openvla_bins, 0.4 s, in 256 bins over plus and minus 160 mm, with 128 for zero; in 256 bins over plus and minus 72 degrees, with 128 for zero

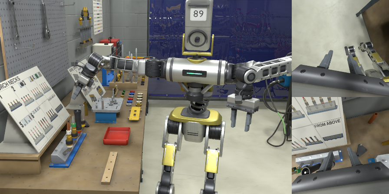R -355 -10 1435, -53 81 24, 0 -29 96, 45. L 376 116 1136, -1 96 29, -72 -21 66, 47. Base. Camera 618, 1 -96 -29

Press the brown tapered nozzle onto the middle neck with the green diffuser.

92 127 194 128 138 127 104 128 128 128 128 128 128 110 128 128 128
